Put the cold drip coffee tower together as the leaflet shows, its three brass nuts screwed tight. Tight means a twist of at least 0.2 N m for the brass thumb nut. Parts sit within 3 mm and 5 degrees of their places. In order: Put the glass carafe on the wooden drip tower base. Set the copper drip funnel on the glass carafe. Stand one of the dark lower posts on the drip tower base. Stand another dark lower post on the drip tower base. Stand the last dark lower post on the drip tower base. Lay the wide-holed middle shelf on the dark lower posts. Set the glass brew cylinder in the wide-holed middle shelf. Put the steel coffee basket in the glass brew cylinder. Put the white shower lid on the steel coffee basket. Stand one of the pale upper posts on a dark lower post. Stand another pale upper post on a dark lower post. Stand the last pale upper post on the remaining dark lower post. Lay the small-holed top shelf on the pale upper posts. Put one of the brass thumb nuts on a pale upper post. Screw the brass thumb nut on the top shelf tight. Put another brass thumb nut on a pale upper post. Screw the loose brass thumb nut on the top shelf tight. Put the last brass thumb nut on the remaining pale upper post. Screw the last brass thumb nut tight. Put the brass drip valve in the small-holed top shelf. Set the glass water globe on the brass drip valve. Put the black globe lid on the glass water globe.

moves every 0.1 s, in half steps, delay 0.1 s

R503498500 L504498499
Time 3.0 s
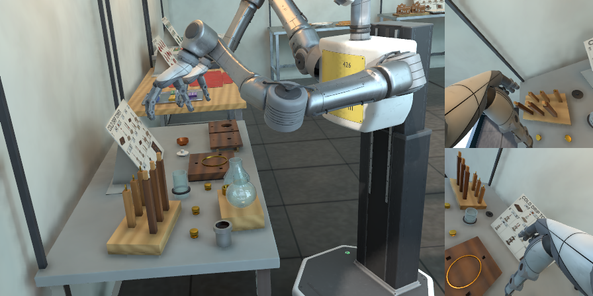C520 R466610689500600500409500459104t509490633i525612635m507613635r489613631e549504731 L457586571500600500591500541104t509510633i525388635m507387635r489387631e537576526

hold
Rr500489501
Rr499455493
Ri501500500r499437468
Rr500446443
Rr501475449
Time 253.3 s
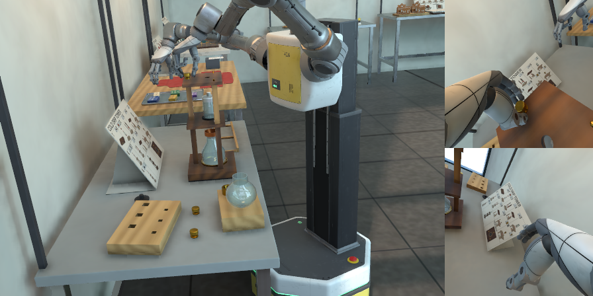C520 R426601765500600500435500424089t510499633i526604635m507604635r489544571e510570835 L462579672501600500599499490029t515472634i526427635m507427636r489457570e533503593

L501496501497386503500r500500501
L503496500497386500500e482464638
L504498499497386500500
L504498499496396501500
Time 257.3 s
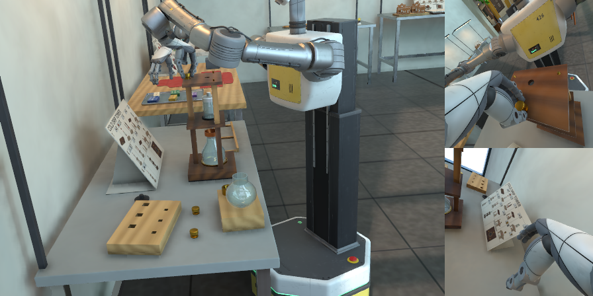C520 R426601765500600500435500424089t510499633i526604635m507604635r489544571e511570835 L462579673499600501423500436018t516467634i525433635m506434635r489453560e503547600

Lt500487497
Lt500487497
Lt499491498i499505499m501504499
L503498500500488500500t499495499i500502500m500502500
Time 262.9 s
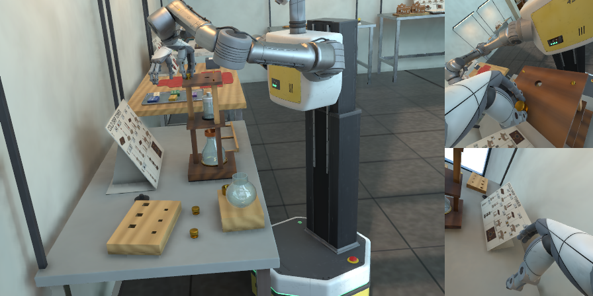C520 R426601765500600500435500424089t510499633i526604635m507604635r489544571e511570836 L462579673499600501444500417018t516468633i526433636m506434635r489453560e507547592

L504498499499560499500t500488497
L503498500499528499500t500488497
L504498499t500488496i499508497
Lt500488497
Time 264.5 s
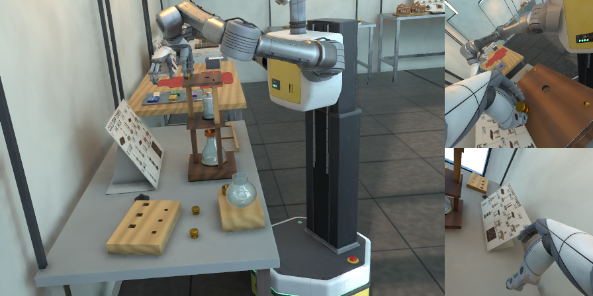C520 R426601765500600500435500424089t510499633i526604635m507604635r489544571e511570836 L462578673500600499488499401025t515472634i526430635m506430635r489453560e513541585

Li499498500r500501506
Lm501498500r500501506
Lr500501505
L506498497500498503500t500499500i500502500m501502500r500502505
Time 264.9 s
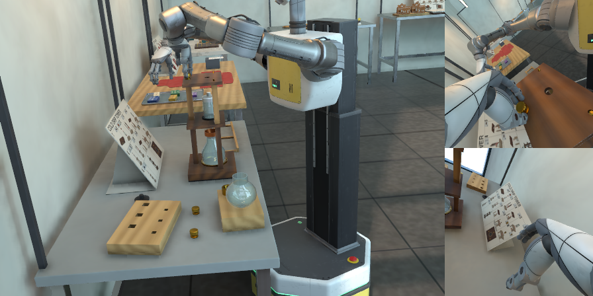C520 R426601765500600500435500424089t510499633i526604635m507604635r489544571e511570836 L462578673501600500495500400028t515472634i525427635m507427635r489455567e515539583

L506498497499488501500t501496500i500505500m500504500
L506498497500480500500m500505500
Li500505500m500505500
Lt500497500i500505500m500505500
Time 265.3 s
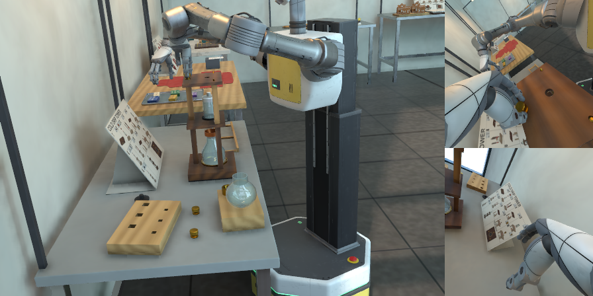C520 R426601765500600500435500424089t510499633i526604635m507604635r489544571e511570835 L463578672500600500504500400021t515469634i525432635m507431635r489457571e517537582

L504500499500498500500t500502500i500505500m500499500
Lt500499500i500501500m500501500
Lt501487497i499505498m499506498r500500498
L503500497500502500500t502477493i498509496m499511495r500500497
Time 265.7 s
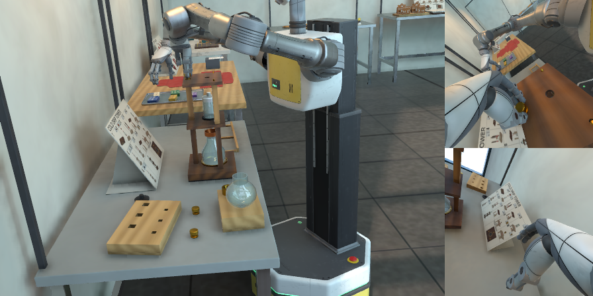C520 R426601765500600500435500424089t510499633i526604635m507604635r489544571e511570836 L463578673500600500505500400020t515470634i526434636m507432636r489457571e517537581

L501502499500508500500t502480494m499510496r500500497
L503504500500518500500t502481494i498510497m500511496r500500497
L503504500500542500500t502481494r500500497
L501504499500566500500t502478492i498512496m500512495r500500497e455538545
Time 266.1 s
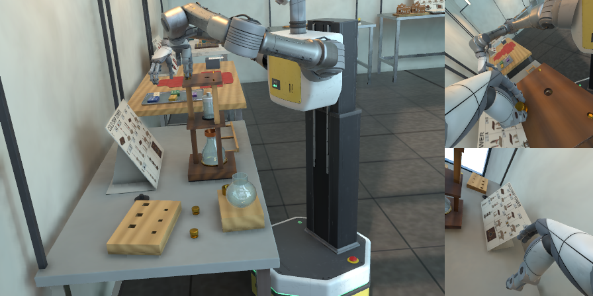C520 R426601765500600500435500424089t510499633i526604635m507604635r489544571e510570835 L463579672500600500495500400017t516467634i525435635m506433635r489457567e516538582

L501504499500586500500t502475491i498513495m499513494r500499497
L503504500500598500500t502473490i498514495m499514494r500499497e442528588
L503502500499592499500t502473490r500499497
L504502502497574500500t502474490r500499497
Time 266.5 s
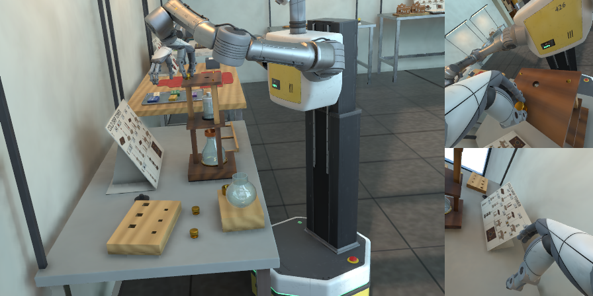C520 R426601765500600500435500424089t510499633i526604635m507604635r489544571e510570836 L463579672500600501437501423016t516466633i525435635m505434635r489456563e506545594

L504502502497544500500t502474491
Lt502474491r500499498
Lt501474491r500498499
L504504499500502500500t501474490
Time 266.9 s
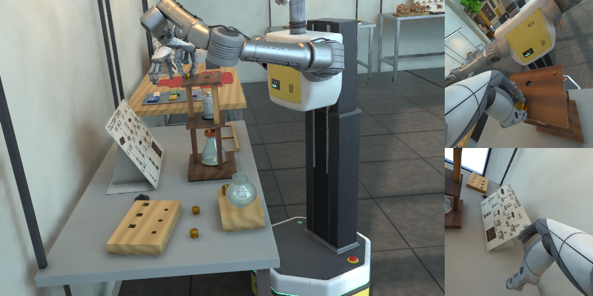C520 R426601765500600500435500424089t510499633i526604635m507604635r489544571e510570835 L463579672500600500419500441015t516466634i525435635m505434635r489454560e501547604

Lt501474490
L503502500500500500500t500481494i499510497m501510496
L504500502500486500500t500495499i500503499m500503499
L506496500500470500500t500501500i500499500m500499500r500501500
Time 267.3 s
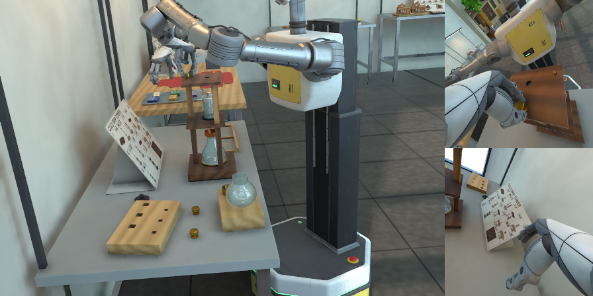C520 R426601765500600500435500424089t510499633i526604635m507604635r489544571e510570835 L462579672500600500420500440016t516466634i526435635m505433635r489453560e501547604

L504496499500452500500e520490460
L504498499500442500500t500500499i499499500m500499500
L504498499500448500500t500500499i499499500
L503498500501462501500t500502500i500496500m500497500
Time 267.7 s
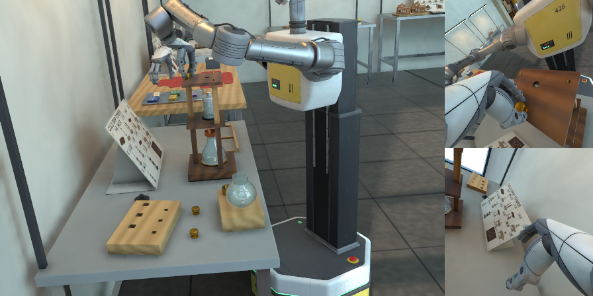C520 R426601765500600500435500424089t510499633i526604635m507604635r489544571e511570836 L463579672501600499447500415020t515469634i525433636m505432635r489454560e506545595

L503498500501480501500t499504501i500492500m501495500r500501504
L503498500t499504501r500502506
Lt500502500i500497500m501498500r500503507
Lm501500500r500501506
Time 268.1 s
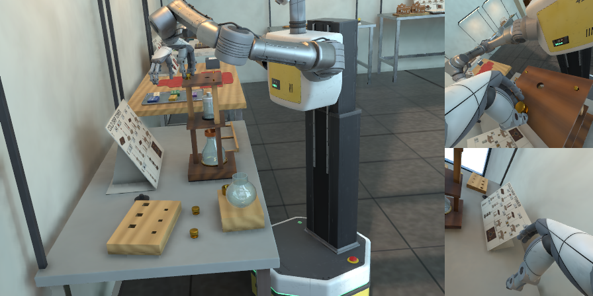C520 R426601765500600500435500424089t510499633i526604635m507604635r489544571e511570836 L463578673500600500458500409030t515473634i525426636m506427636r489456565e508544591

L504498499500498500500t501496500i500502500m501502500r500500506
L506498497500488500500t501495500i500505500m501505500r500500504e507490493
L506498497501482501500i500505500m500505500
L504498499501486501500t501496500i500505500m500506500
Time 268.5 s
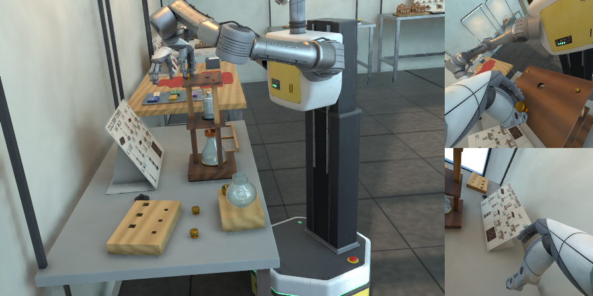C520 R426601765500600500435500424089t510499633i526604635m507604635r489544571e511570836 L463579672500600500464500407023t515469634i525429636m507430636r489457571e509543590

Lt500501500i500505500m500506500
Li500505500m500501499
Li500506500m500500499
Li500506500
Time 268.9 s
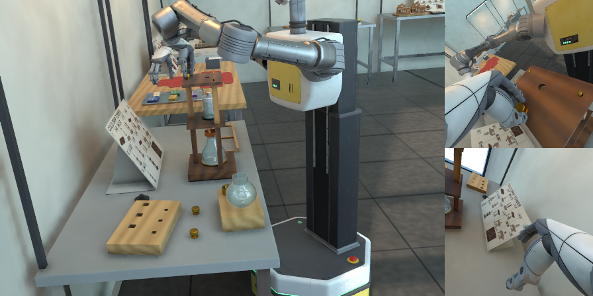C520 R426601765500600500435500424089t510499633i526604635m507604635r489544571e511570836 L463578673500600500467500405021t515471634i526435636m507433636r489457572e510543588

L503498497500502500500t501492499i499503499m500505499r500500499
L503502497500508500500t502481495i498507497m500510497r500500497
L503506500500518500500t503471490i498512494m499514494
L503504500500542500500t503472490i498514494m499514494r500500497
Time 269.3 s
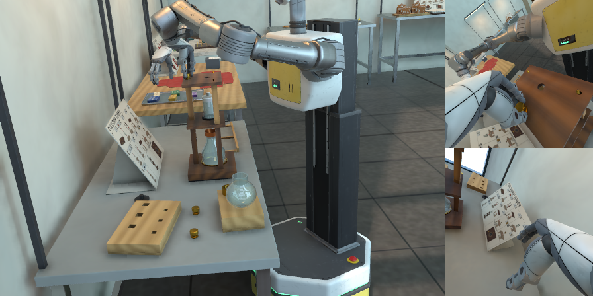C520 R426601765500600500435500424089t510499633i526604635m507604635r489544571e510570835 L463579672500600500463500407017t515469634i525436636m507434635r489457570e510543588

L503504500500564500500t503472490i497515494m499515493r500500497e463516560
L503504500500574500500t502473490i497513495r500500497
L503502500497570500500t502473491r500500497
L503502500497544500500t502473490m500516493r500499497
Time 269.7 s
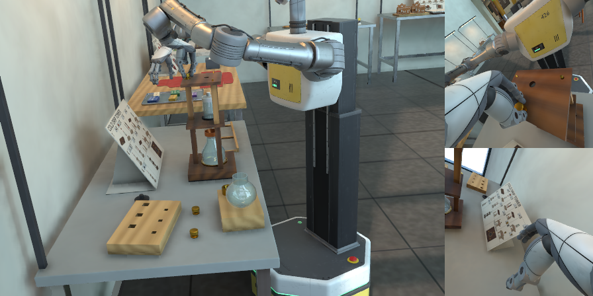C520 R426601765500600500435500424089t510499633i526604635m507604635r489544571e510570835 L463579672500600501427501432015t516467634i525438635m506434635r489457566e504546598

Lt502473490r500499497
Lt502474490r500499497
Lt502474490r500499497
Lt502474490
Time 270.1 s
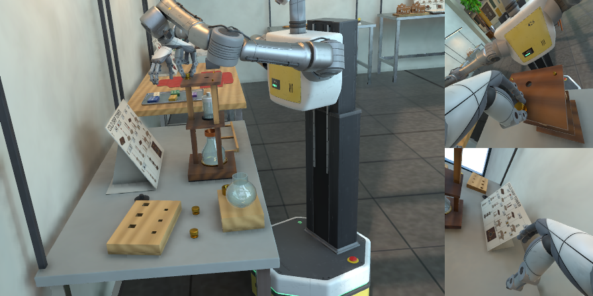C520 R426601765500600500435500424089t510499633i526604635m507604635r489544571e511570835 L463579672500600500419500441014t516467634i526438635m505434635r489455562e501547603

Lt501474490r500499499
Lt501474490r500498499
Lt501474490
Lt500484495i498508497m501510496r500499500
L504498499t500497500i500501500m500502500r500501501
L504496499t500501500i500499500m500499500
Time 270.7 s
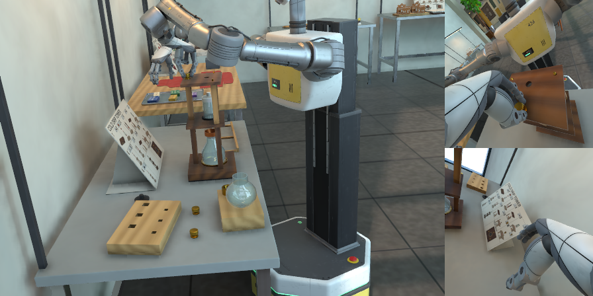C520 R426601765500600500435500424089t510499633i526604635m507604635r489544571e511570836 L463579672500600500419500441015t516467634i526438635m505434635r489453560e501547604

hold
L503498500t500500499i500499499m500499499
Lm500499500
L503490500t500503500i500496500m500496500
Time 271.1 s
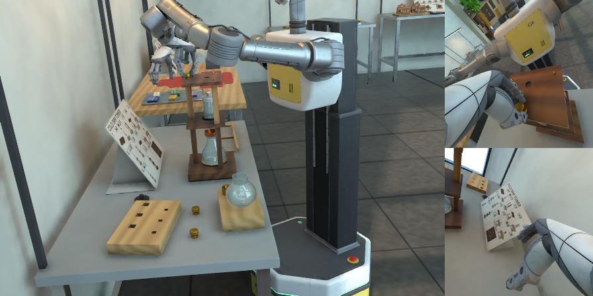C520 R426601765500600500435500424089t510499633i526604635m507604635r489544571e511570836 L463579672500600500419500442019t515470634i526436635m505432635r489454561e501547604

L504472499500498500500t499507500i500488500m501492500r500502504
L506460495500490500500t498510500i500484500m501490500r500501506
L506458480500474500500t499506500i499489500m501493500r500501506e518474475
L507464463500458500500t500502500i499496500m501497500r500501506e531474449
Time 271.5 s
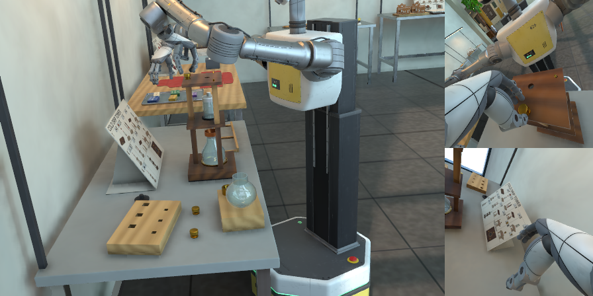C520 R426601765500600500435500424089t510499633i526604635m507604635r489544571e511570836 L463574672500600500421500439035t514476634i526425635m505425635r489456564e502544604

L509476439501446501500e546480421
L509486422501438501500
L508496413500432500500r500500501
L508504413501432499500r500500501
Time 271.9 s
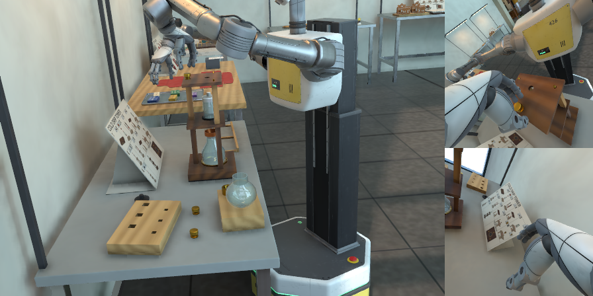C520 R426601765500600500435500424089t510499633i526604635m507604635r489544571e510570835 L464568660500600500449499414040t514478634i525421635m506422635r489457570e512539587

L508510413503432500500e582498409
L508512413501432501500e586494419
L508514415500432500500e588490430
L506518420500432500500
